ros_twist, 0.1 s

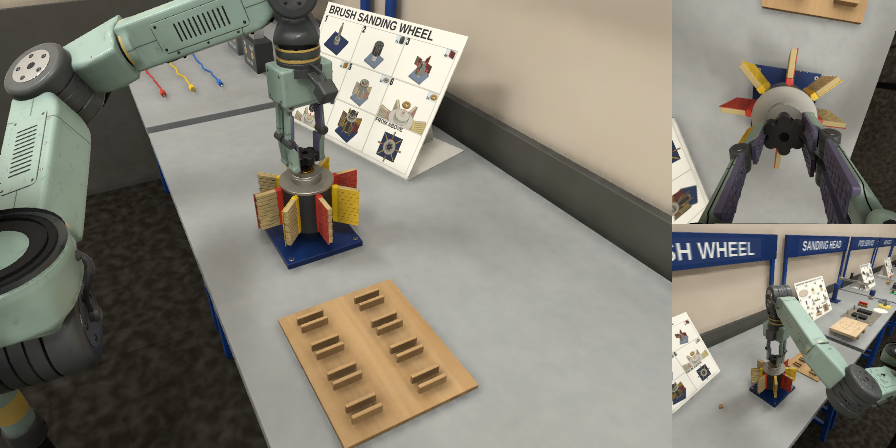R 618 214 1018, 0 0 -100, -99 -13 0, 40. Base. Camera 367 -442 1396, 34 73 -60, 90 -43 -2

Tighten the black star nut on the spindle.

twist: {linear: {x: 0.002, y: 0.000, z: -0.005}, angular: {x: 0.00, y: 0.00, z: -2.04}}
gripper: {position: 0.024}
cmd_vel: {linear: {x: 0.000, y: 0.000}, angular: {z: 0.00}}
